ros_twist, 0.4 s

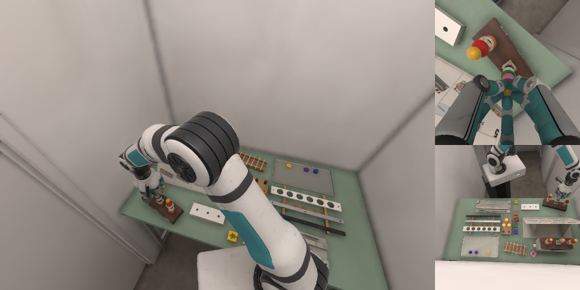R 464 397 161, 7 -4 -100, 68 73 2, 10, tips 0 -13 145, 13 -4 146, 7 11 146, -8 11 146, -13 -5 146. Base. Camera 22 178 877, 69 -10 -72, -14 -99 0

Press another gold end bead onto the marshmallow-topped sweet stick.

twist: {linear: {x: 0.001, y: -0.002, z: -0.015}, angular: {x: 0.00, y: 0.00, z: 0.00}}
gripper: {position: 0.000}
thumb: {thumb_x: 0.000, thumb_y: 0.000, thumb_z: 0.000}
index: {index_x: 0.000, index_y: 0.000, index_z: 0.000}
middle: {middle_x: 0.000, middle_y: 0.000, middle_z: 0.000}
ring: {ring_x: 0.000, ring_y: 0.000, ring_z: 0.000}
little: {little_x: 0.000, little_y: 0.000, little_z: 0.000}
cmd_vel: {linear: {x: 0.000, y: 0.000}, angular: {z: 0.000}}
